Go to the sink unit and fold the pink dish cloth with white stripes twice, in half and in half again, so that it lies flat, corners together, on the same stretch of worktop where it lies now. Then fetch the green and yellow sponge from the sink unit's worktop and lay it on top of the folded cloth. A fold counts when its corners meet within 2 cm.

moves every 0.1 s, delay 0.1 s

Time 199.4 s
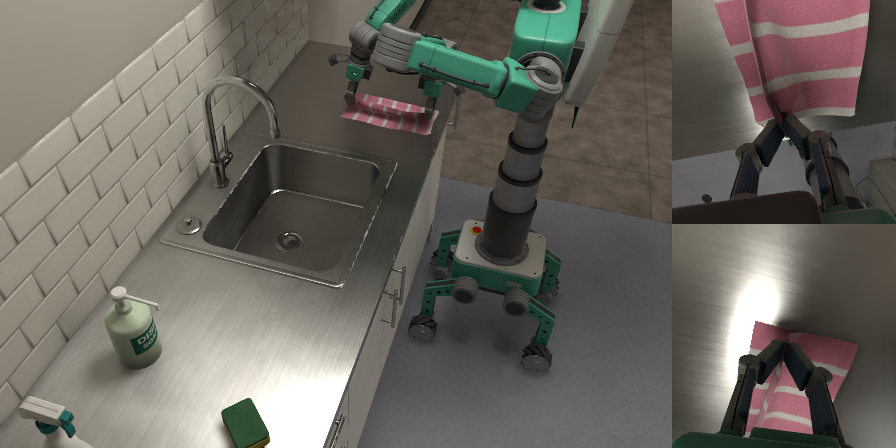C544 R509770683480598507531500595003e583678724 L571771659494600502532500595003e537680593

R513469532 L513470532500499501500
R515468536e513477531 L514468537e509487527
R514470539e514480533 L514471539e509491528
R513476539e514484531 L513476539e510494529
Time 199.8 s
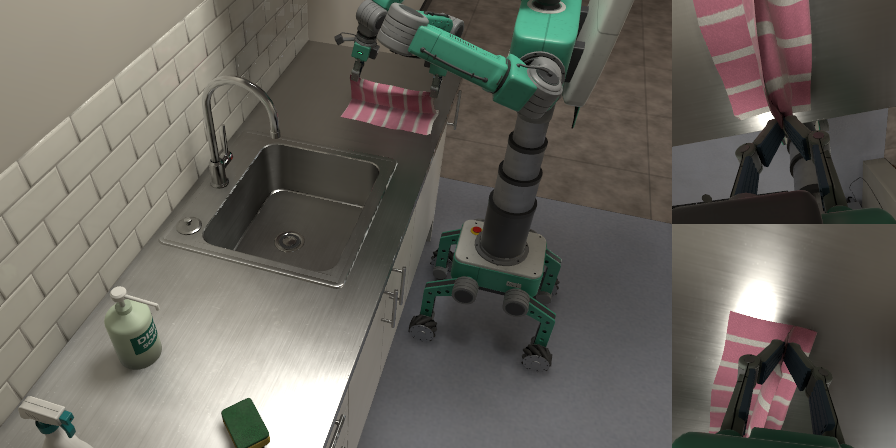C544 R514758696479598506531500595003e588668733 L575759672493600502531500595003e540674602

R513482537e514488528 L513482537e510497530
R513487533e512492525 L513488533e510500528
R510494524 L510495524e507503522
R505500513 L505500513
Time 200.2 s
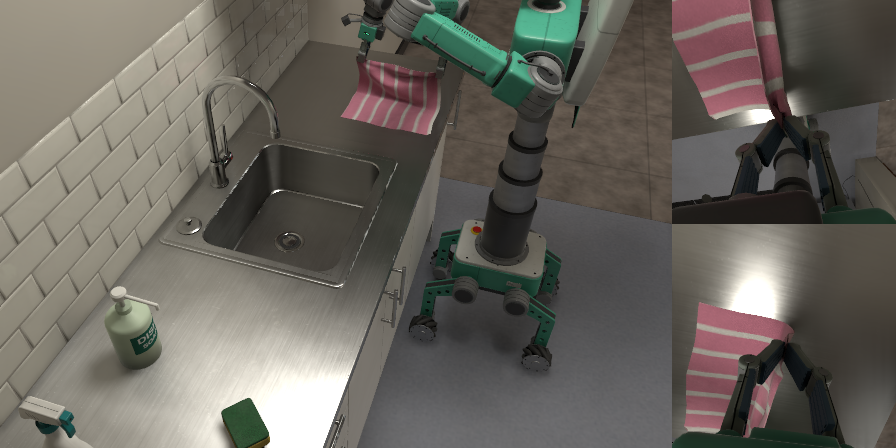C544 R519752711480598506531500595003e595661746 L580753687493600502531501595003e545672615

R500506498 L500506498
R496511486 L496511486
R492517473 L492517473e489508481
R489522464 L489522464e486511473
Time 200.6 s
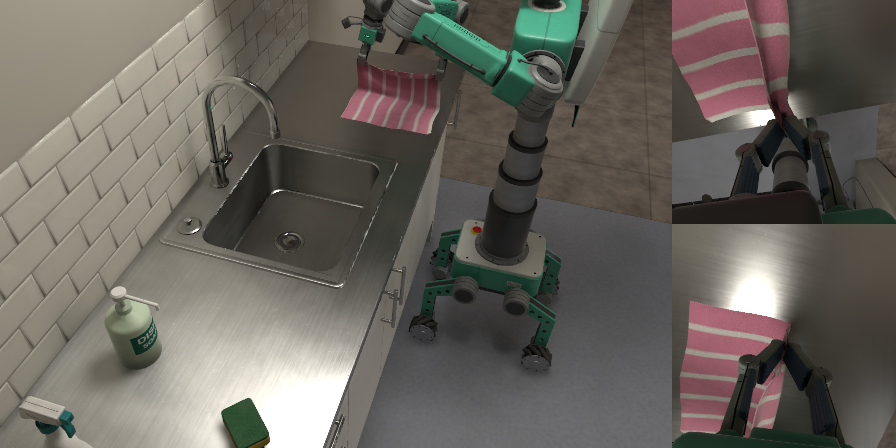C544 R518756710480598506531500595003e594662746 L580757686493600502531500595003e545673617

R489525461 L488524461e486512471
R489523463 L489523463e488511472
R492517471 L492517470e491509477
R495511480 L495511480
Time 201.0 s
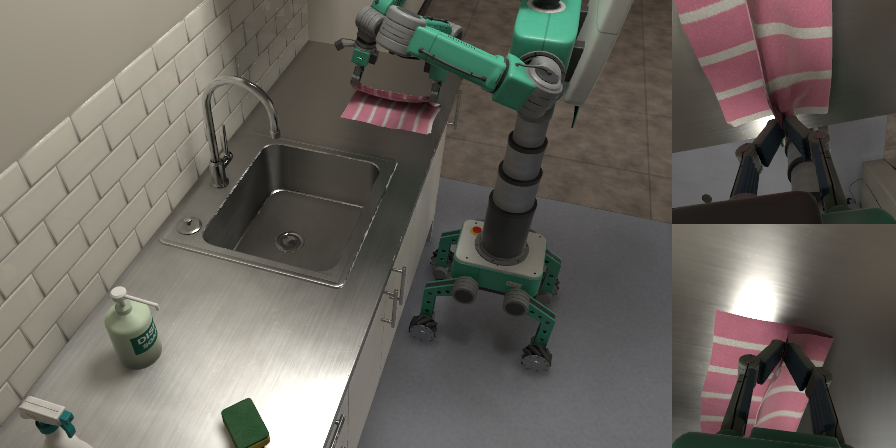C544 R513767693481598507531499595003e585673731 L574768669493600503531499595003e539678602

R499503490 L498505490
R501500498
hold
L502498502
